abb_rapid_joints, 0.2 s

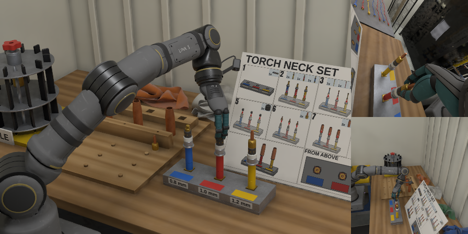R joints -134 -46 -132 61 -59 112 133, 454 -247 153, 0 0 -100, -78 -62 0, 13, tips 13 26 105, 18 52 105, 3 50 106. Torso joints 470. Base. Camera -610 -789 792, 76 47 -45, 51 -86 -5
MoveAbsJ [-134.2,-45.7,-131.5,61.4,-59.1,111.8,132.7], vmax, fine, tool0;
g_MoveTo 12.5;
Set_thumb [12.6,25.8,104.5];
Set_index [17.8,51.8,105.2];
Set_middle [3.4,50.1,105.7];
Set_torso [469.6];
Set_base [0.0,0.0,0.0];

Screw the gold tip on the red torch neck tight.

MoveAbsJ [-119.8,-33.1,-122.1,85.1,-63.6,89.7,111.2], vmax, fine, tool0;
g_MoveTo 15.3;
Set_thumb [12.6,23.8,104.5];
Set_index [17.8,53.8,105.2];
Set_middle [3.4,52.1,105.7];
Set_base [0.2,0.1,0.0];
